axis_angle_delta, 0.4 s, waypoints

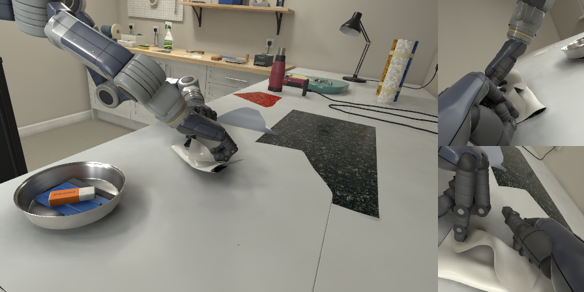R 653 108 0, 10 11 -99, 64 75 15, 0, tips 64 96 80, 22 66 96, 5 68 102, -12 63 97, -30 57 83. L 578 158 11, 31 -57 -76, -65 45 -61, 0, tips 21 -44 80, 17 -51 126, 6 -43 75, -10 -40 66, -22 -39 60. Camera 897 -362 282, -39 83 -41, 88 46 9

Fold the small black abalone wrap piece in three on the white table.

right position: -0.5 0.3 -1.8; rotation: -0.42 0.38 0.82 0.1; thumb: 0.0 0.0 0.0; index: 0.0 -0.1 0.0; middle: 0.0 -0.1 0.0; ring: 0.0 0.0 0.0; little: 0.0 0.0 0.0
left position: -0.3 0.5 -0.4; rotation: 0.00 0.08 -1.00 5.8; thumb: 0.0 0.0 0.0; index: 0.1 0.8 -0.3; middle: 0.0 0.0 0.0; ring: 0.0 0.0 0.0; little: 0.0 0.0 0.0
